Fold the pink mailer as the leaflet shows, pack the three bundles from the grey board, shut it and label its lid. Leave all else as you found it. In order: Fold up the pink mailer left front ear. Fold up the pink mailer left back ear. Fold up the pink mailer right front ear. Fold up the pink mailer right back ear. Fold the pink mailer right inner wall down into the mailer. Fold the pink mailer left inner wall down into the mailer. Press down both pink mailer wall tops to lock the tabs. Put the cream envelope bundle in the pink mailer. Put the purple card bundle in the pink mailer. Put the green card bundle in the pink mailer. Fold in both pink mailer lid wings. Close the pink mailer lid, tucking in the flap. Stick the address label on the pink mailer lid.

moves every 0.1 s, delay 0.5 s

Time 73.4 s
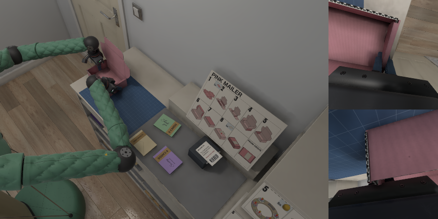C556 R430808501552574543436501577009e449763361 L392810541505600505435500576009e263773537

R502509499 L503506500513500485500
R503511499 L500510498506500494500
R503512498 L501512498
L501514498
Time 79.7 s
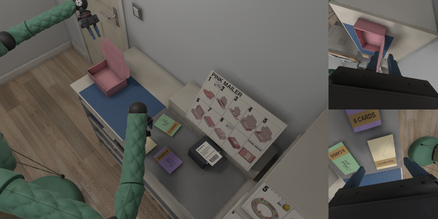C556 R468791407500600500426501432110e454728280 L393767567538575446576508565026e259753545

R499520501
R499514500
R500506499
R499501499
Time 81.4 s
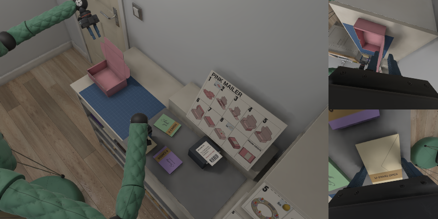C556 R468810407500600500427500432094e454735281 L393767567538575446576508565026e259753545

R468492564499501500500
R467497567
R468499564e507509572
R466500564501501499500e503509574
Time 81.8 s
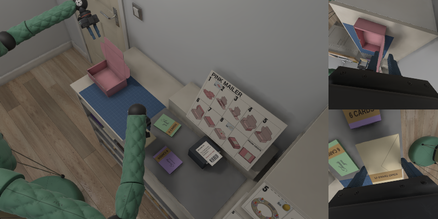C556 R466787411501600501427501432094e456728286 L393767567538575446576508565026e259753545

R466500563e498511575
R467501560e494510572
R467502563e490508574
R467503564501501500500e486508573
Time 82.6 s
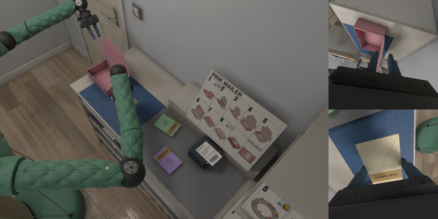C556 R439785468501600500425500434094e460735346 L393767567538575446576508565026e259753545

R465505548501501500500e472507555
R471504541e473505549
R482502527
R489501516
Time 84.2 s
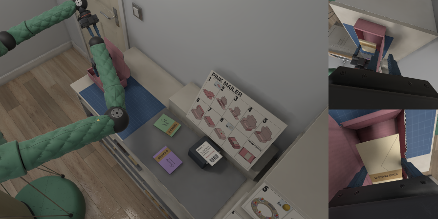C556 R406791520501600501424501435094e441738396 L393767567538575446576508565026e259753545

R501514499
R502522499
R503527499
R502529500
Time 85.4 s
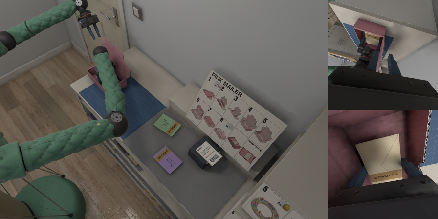C556 R408810520501600500424501435094e439748396 L393767567538575446576508565026e259753545

R500498499500500500507
hold
hold
R500499498
hold
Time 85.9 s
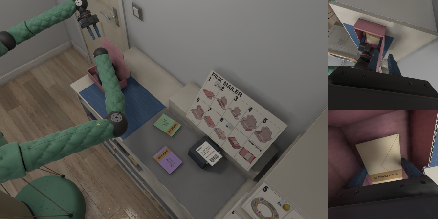C556 R408812520501600501424501435094e439748396 L393767567538575446576508565026e259753545

R500496498
R498481499
R498463498
R503446491
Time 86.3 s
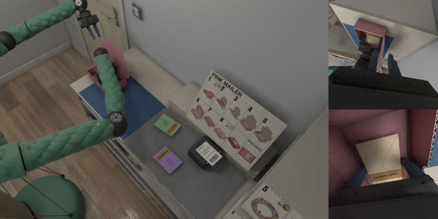C556 R408812520501600500424501435101e439748396 L393767567538575446576508565026e259753545

R510439481e512473492
R523454462e521479472
R535477445e526492454
R542491437e526499444
R542495437499499501500
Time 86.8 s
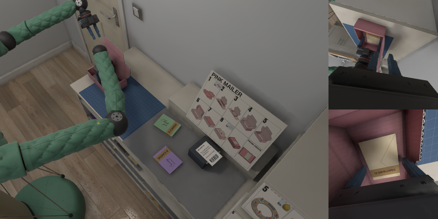C556 R408801520501600500424501435101e441742395 L393767567538575446576508565026e259753545

R542497437499499500500
R541498437
R543499436e513498439
R543501438e509498441
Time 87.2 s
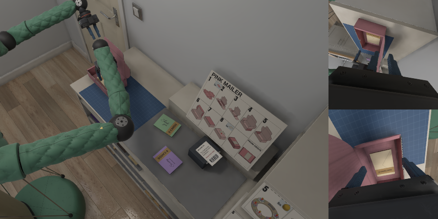C556 R419785501501600501424501435101e453735374 L393767567538575446576508565026e259753545

R543501437500499501500e506497440
R542500437
R542499438
R541499440499499500500
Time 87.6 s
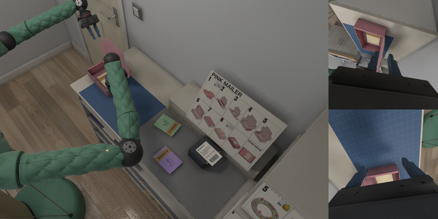C556 R437784474501600501425501434101e461734345 L393767567538575446576508565026e259753545

R543499439e495492450
R543499439
R542498439
R544497437
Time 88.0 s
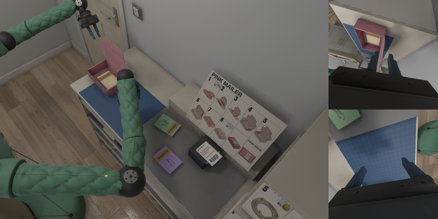C556 R456785447500600501425501433101e462732315 L393767567538575446576508565026e259753545

R544497439500499500500e488491459
R544499440
R538499448
R531499457
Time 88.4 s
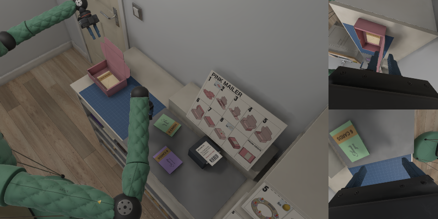C556 R474785420500600500426500433101e457728289 L393767567538575446576508565026e259753545

R521498471
R512499482
R505499491
R500498497500499499500
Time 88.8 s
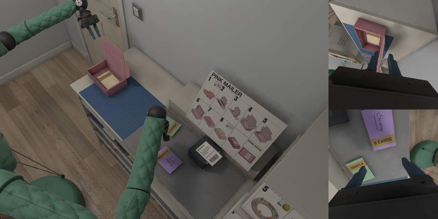C556 R493785393500600501427500432101e451724270 L393767567538575446576508565026e259753545

R498498500
hold
hold
hold
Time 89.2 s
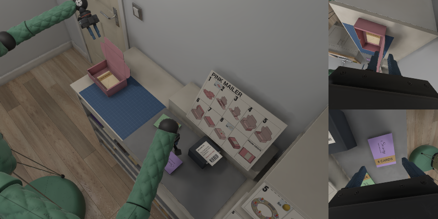C556 R502785382500600501427500432101e448724265 L393767567538575446576508565026e260753545

R498498501
R497498502
hold
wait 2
R499505500500500500509
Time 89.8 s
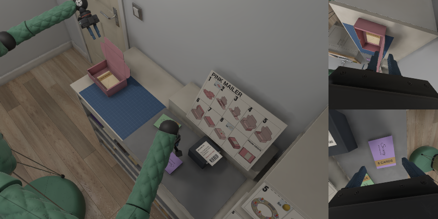C556 R502785381501600501427501432101e448724265 L393767567538575446576508565026e260753545

R499512500
R498520501
R498525501e505507512
R498527501
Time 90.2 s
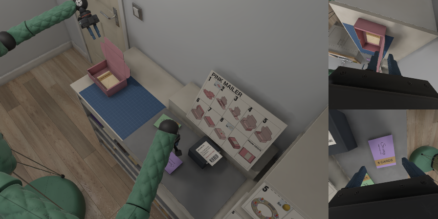C556 R502785382501600501427501432101e448724265 L393767567538575446576508565026e260753545

R498526501
R498527500
R499525501
R499520500
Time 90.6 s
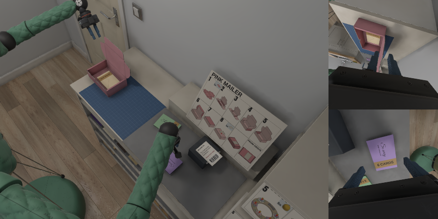C556 R502792382500600501427501431110e448725265 L393767567538575446576508565026e260753545

R499514499
R498506499
hold
hold
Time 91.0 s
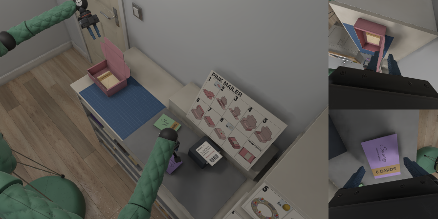C556 R502805382500600500427500432110e449728267 L393767567538575446576508565026e260753545

hold
R499498500500501500470
hold
hold
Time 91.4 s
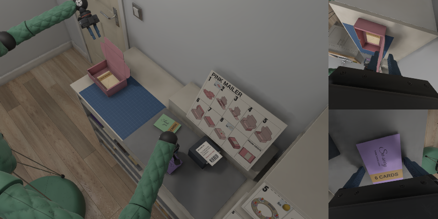C556 R501811382500600501427501431110e449730268 L393767567538575446576508565026e259753545

hold
hold
hold
R499488500
R499471501
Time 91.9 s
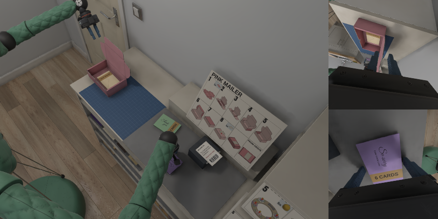C556 R502811382500600501427501432096e449730268 L393767567538575446576508565026e260753545

R497452503
R493439508e506486509
R483444522
R469468543
R459487557
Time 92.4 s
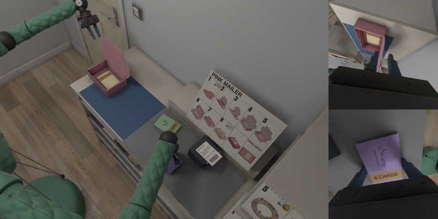C556 R502809382500600501427501432094e449730267 L393767567538575446576508565026e259753545

R456496562e519510555
R456500561500501500500e517509556
R456500560e515510559
R454500558e512513559
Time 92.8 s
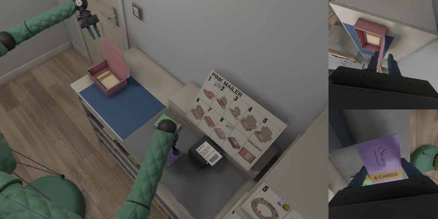C556 R498787387501600501427501432094e450724268 L393767567538575446576508565026e259753545

R454500557e510511563
R454500559500501500500
R456499560
R455500563
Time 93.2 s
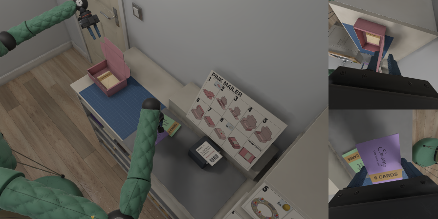C556 R479785417501600500426500433094e458728293 L394767567538575446576508565026e260753545

R455500561e497508572
R457500558e493507569
R456501558501501500500e489509570
R456503556e485509569
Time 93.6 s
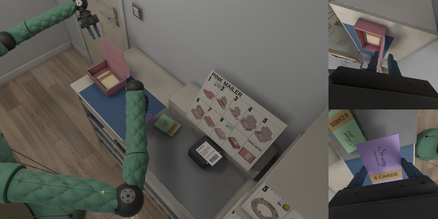C556 R459786443501600500425500434094e462732319 L393767567538575446576508565026e259753545

R455504558e481509569
R455505558e476509571
R456505557e473507568
R461504552
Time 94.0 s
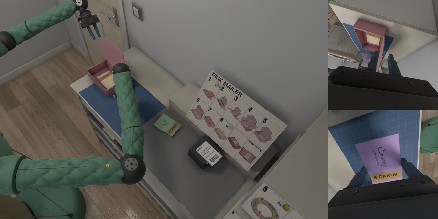C556 R440786471500600500425500434094e460735349 L393767567538575446576508565026e259753545

R468503544501501500500
R475502535
R485501523
R492500511
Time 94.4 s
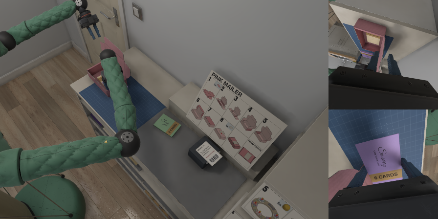C556 R420789498500600499425500434094e451737378 L393767567538575446576508565026e259753545

R497499503
hold
hold
hold
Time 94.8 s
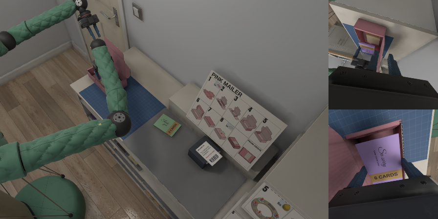C556 R407791517500600500424500435094e442739395 L393767567538575446576508565026e259753545

hold
R500498498
R501498497
R502498496
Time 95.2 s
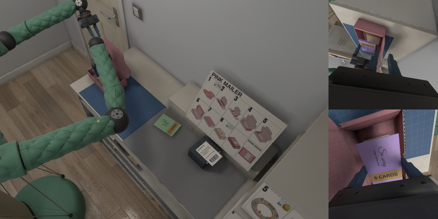C556 R406792519500600500424500435094e441739396 L393767567538575446576508565026e259753545

R501498497
hold
hold
R500504499
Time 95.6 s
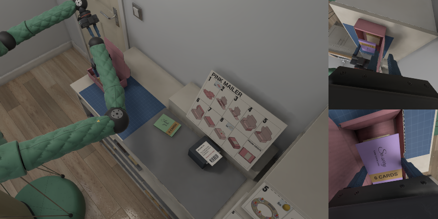C556 R406792519500600500424500435094e441739396 L393767567538575446576508565026e259753545

R502511500
R503518500e494509506
R503522500
R503525500
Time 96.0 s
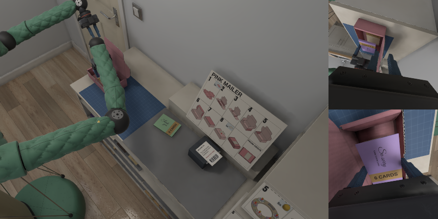C556 R406792518500600500424500435094e442739396 L393767567538575446576508565026e259753545

R502524500
R500518500
R500511500
R500505499
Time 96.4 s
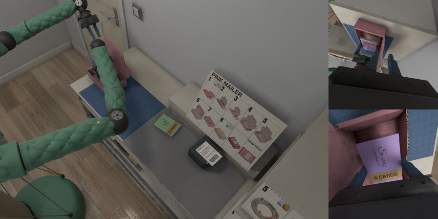C556 R407798519500600500424500435094e441742396 L393767567538575446576508565026e259753545

hold
hold
hold
R500498499500500500514
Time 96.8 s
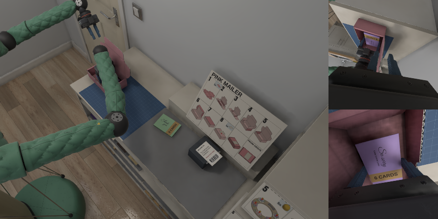C556 R408808520500600500424500435094e439747396 L393767567538575446576508565026e259753545

R500498499500500500507
hold
hold
R500489499
R499473499
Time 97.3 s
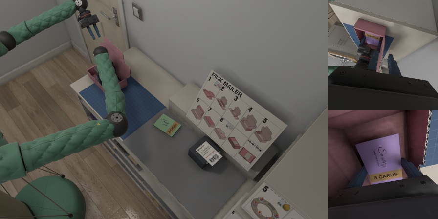C556 R408809520500600500424500435094e439747396 L393767567538575446576508565026e259753545

R501456493e504480502
R508444483e511474493
R518452468500499500500e517481479
R529473451500498500500e523492460
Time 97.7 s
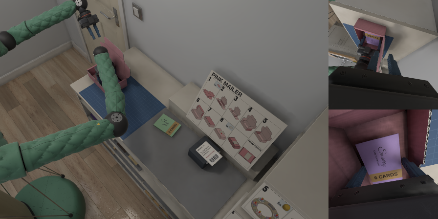C556 R408808520500600500424500435101e440747396 L393767567538575446576508565026e259753545

R537490441500498500500e525499448
R539496440500498501500e522501447
R542497441499498501500e519501446
R545496444499498500500e516498446
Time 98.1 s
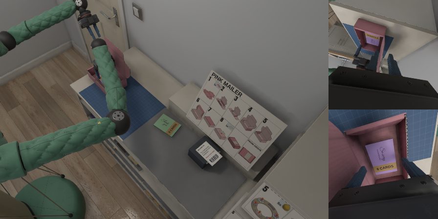C556 R412788513501600500424501435101e446737389 L393767567538575446576508565026e259753545

R551497447500497500500
R555498453500496500500
R559500456499496500500
R561501459499496500500e504497465
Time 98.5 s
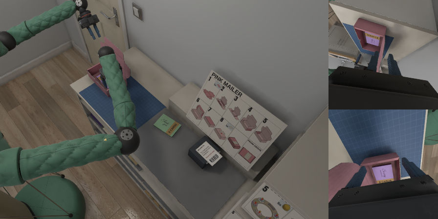C556 R428785488500600501427501432101e457735363 L393767567538575446576508565026e259753545

R562501461500496500500e503495468
R560500463500496500500e502495474
R562499462500496500500
R563498461500496499500
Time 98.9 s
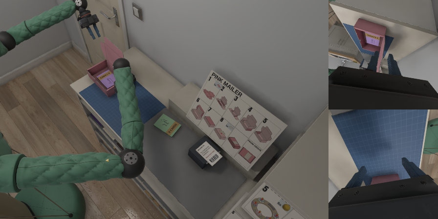C556 R452784466501600501430501428101e461733339 L393767567538575446576508565026e259753545

R558498463500496499500
R549499467500497500500e500497490
R536499475500498500500
R524498483
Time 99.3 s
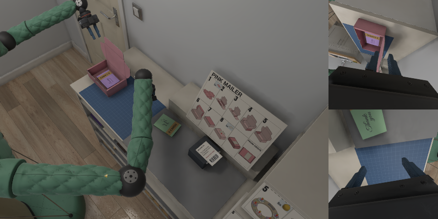C556 R480785449500600501435500424101e462730322 L393767567538575446576508565026e259753545

R512498491500499499500
hold
hold
hold
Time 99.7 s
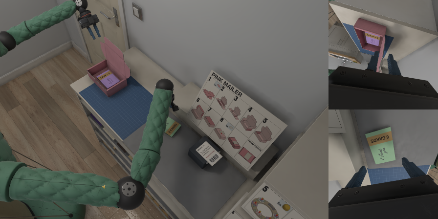C556 R500785436500600501439500421101e462729314 L393767567538575446576508565026e259753545

hold
hold
hold
R498498501
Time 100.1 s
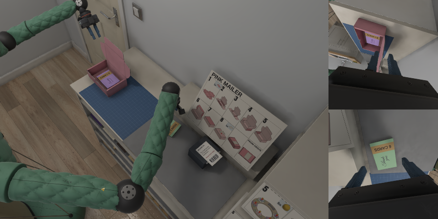C556 R505785433500600501440501420101e462728311 L393767567538575446576508565026e259753545

hold
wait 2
R496505501500500500509
R493512503
R490519506
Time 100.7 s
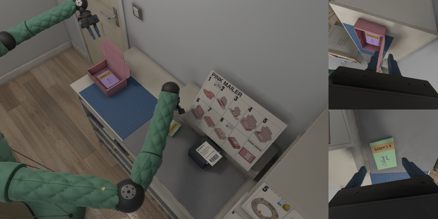C556 R505785433500600501440501420101e462728312 L393767567538575446576508565026e259753545

R488524507
R486527508
R486527508500501500500
R489529506e499512517
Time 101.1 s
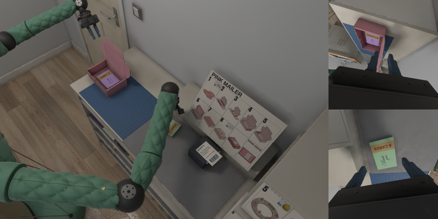C556 R503788434500600501440501420102e462730312 L393767567538575446576508565026e259753545

R493527504
R496522502
R499515499
R500506498
